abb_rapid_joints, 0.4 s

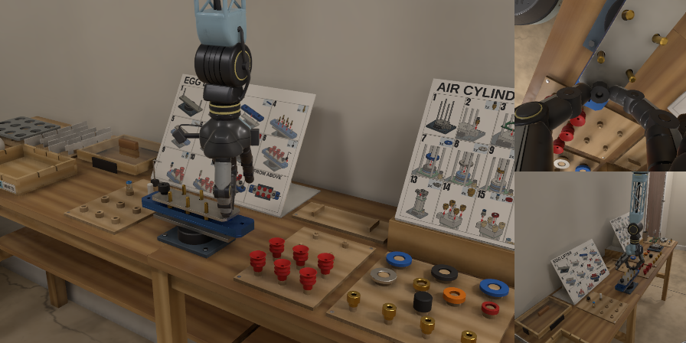R joints 10 71 0 106 -12 3 -24, 603 -90 896, 0 0 -100, 90 44 0, 19, tips 0 -23 176, 30 115 165, 0 19 178, -30 115 164. Torso joints 874. Base. Camera -279 -722 1381, 79 50 -36, 53 -85 -1
MoveAbsJ [9.6,71.5,0.3,106.0,-11.7,2.6,-24.0], vmax, fine, tool0;
g_MoveTo 18.7;
Set_thumb [0.0,-22.9,175.6];
Set_index [30.3,114.5,164.5];
Set_middle [0.0,19.1,177.8];
Set_ring [-30.3,115.5,164.5];
Set_torso [873.8];
Set_base [0.0,0.0,0.0];

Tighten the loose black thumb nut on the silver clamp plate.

MoveAbsJ [9.2,71.4,-0.1,106.0,-1.8,2.7,-13.7], vmax, fine, tool0;
g_MoveTo 4.0;
Set_thumb [0.0,-11.7,171.4];
Set_index [30.3,101.4,172.5];
Set_middle [0.0,1.6,170.8];
Set_ring [-30.3,102.5,173.2];
